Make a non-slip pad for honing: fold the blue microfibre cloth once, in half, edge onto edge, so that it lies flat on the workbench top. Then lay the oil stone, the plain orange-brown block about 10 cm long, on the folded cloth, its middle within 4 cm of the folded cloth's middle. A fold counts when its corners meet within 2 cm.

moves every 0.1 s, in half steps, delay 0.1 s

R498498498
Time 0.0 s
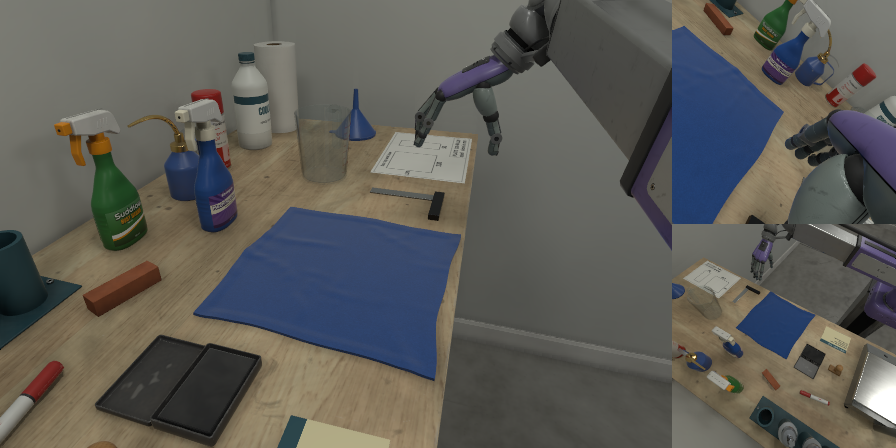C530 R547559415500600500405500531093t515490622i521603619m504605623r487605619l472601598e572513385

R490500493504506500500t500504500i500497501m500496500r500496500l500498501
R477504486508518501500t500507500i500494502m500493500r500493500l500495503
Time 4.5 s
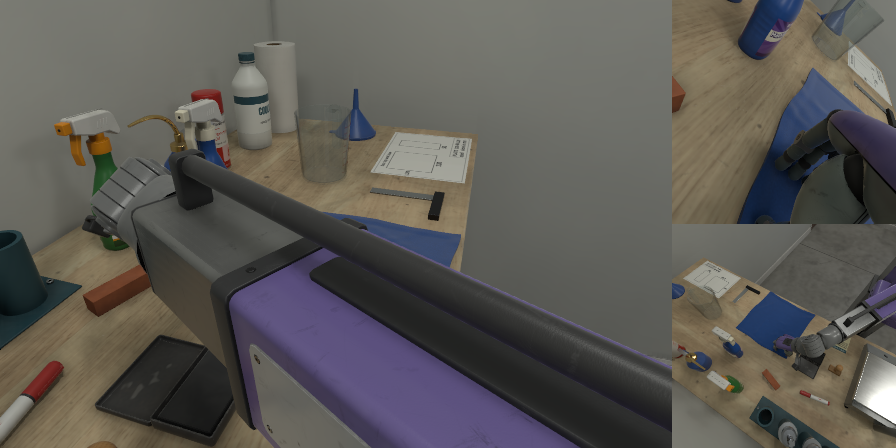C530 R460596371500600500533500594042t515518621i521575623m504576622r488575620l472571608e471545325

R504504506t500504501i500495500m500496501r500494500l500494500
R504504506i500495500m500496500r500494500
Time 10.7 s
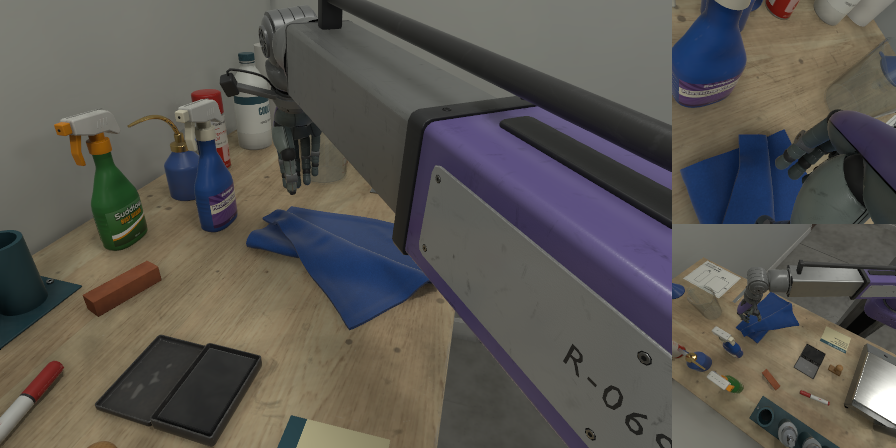C530 R483573410505596472490528595044t515518622i521578623m504577623r487577620l473579607e497520374

R552508394517532491500
R552508394517532489500
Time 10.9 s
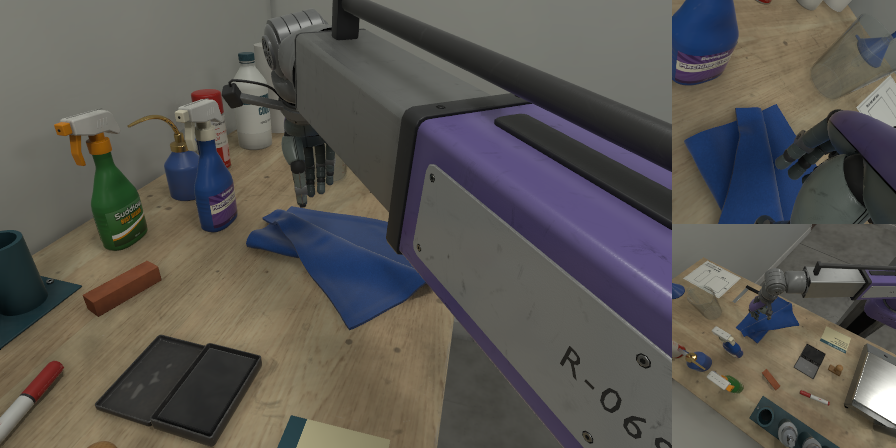C530 R489574400504597478501522597045t515518622i521578623m504577623r487577620l473579607e500521361

R555508392517534489500
R553510392515534487500
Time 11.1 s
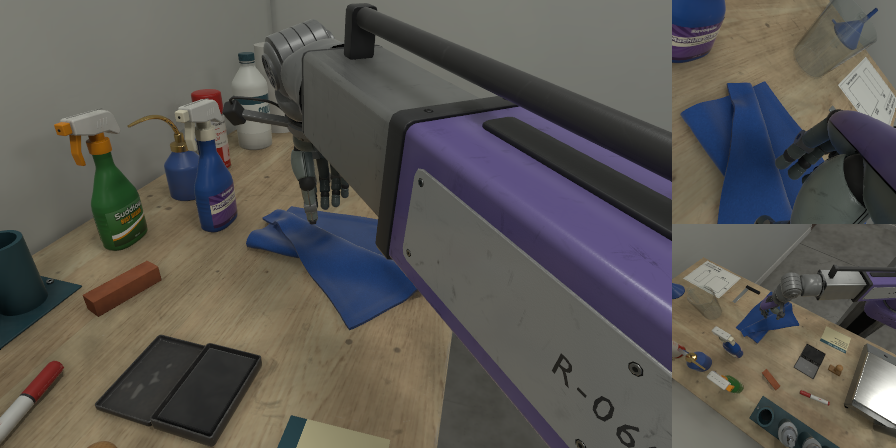C530 R494575390505598483512516598045t515518622i521578623m504577623r487578620l473579607e503523348

R550516396513532487500
R543526411511526489500
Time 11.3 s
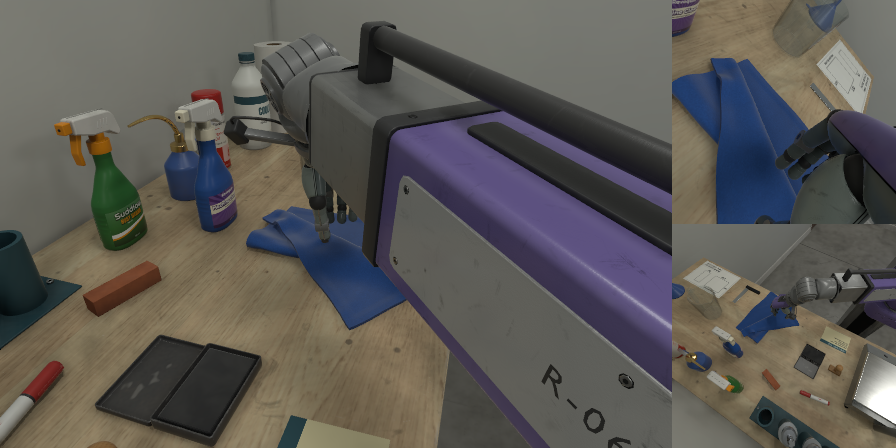C530 R500575379507599488524510597045t515518622i521578623m504577623r487578620l473579607e504525335

R538538427509520491500
R526550448504514494500
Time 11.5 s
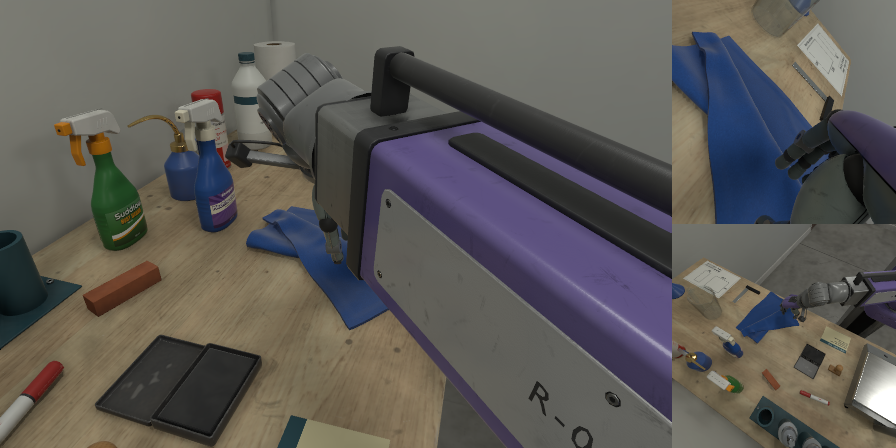C530 R504577370509599492533505594045t515518622i521578623m504577623r487578620l473579607e506528325

R514552471
R505536488
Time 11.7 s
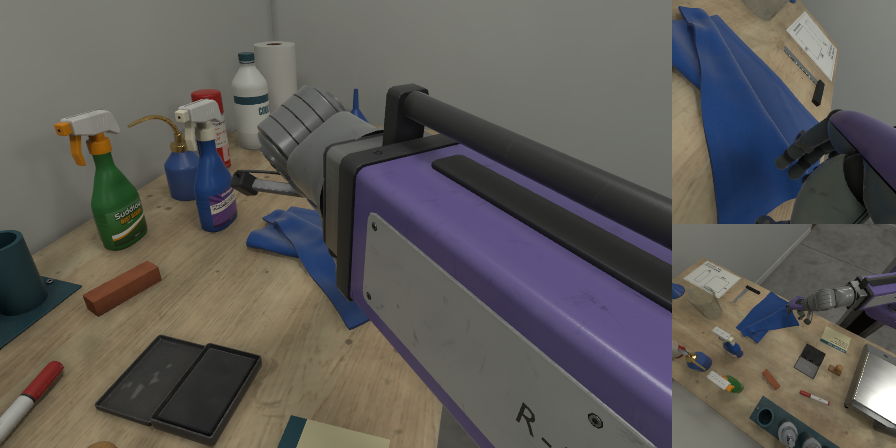C530 R507582364511599494538502592045t515518622i521578623m504577623r487578620l473579607e507533319

hold
hold
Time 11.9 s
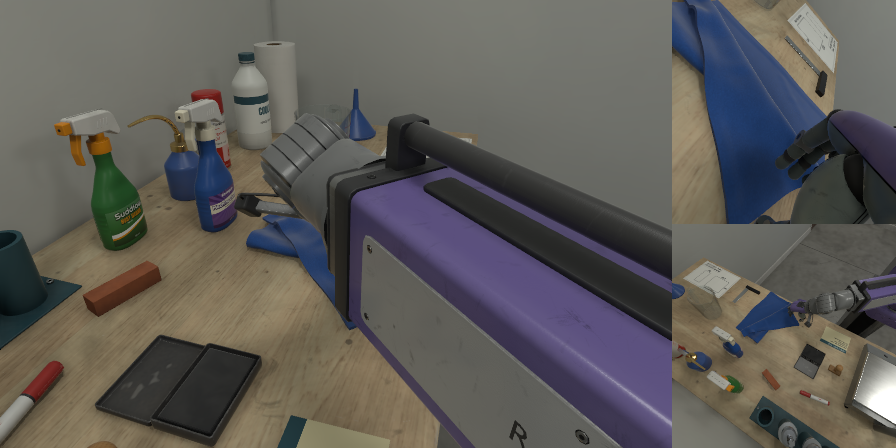C530 R508587363511599494539502592045t515518622i521578623m504577623r487578620l473579607e507536318

hold
hold
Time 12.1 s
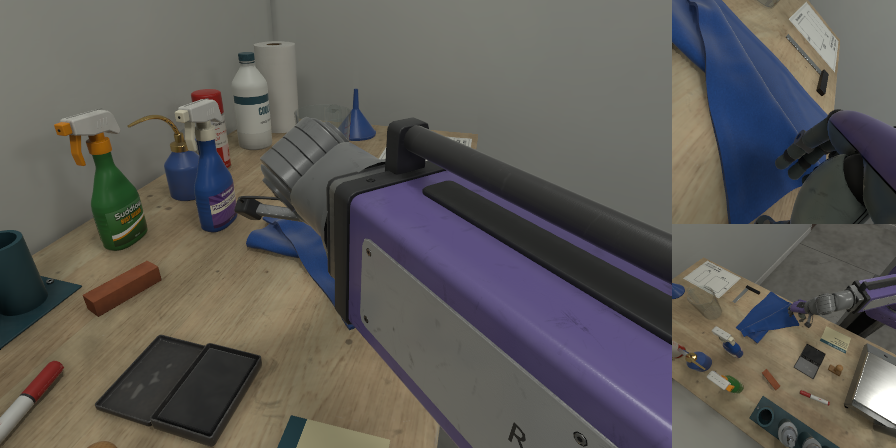C530 R508587363511599493539502592045t515518622i521578623m504577623r487578620l473579607e507536318

hold
R502498502
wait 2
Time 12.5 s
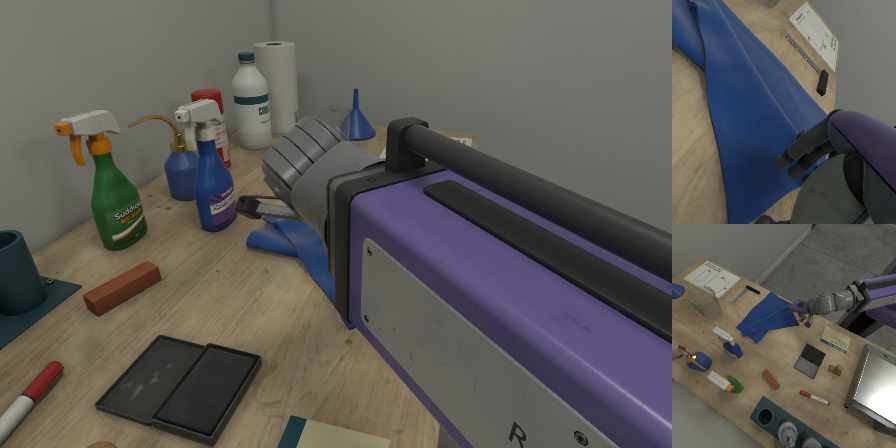C530 R508587363511599493539502592045t515518622i521578623m504577623r487578620l473579607e507536318

hold
R500516506500498500500
R499534510502496502500
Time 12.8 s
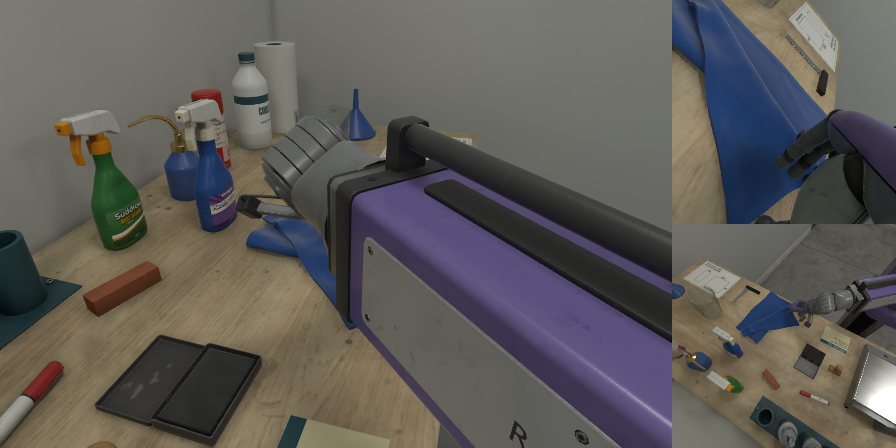C530 R508587363511599493539502592045t515518622i521578623m504577623r487578620l473579607e507536318

R501544510
R502540504502498502500
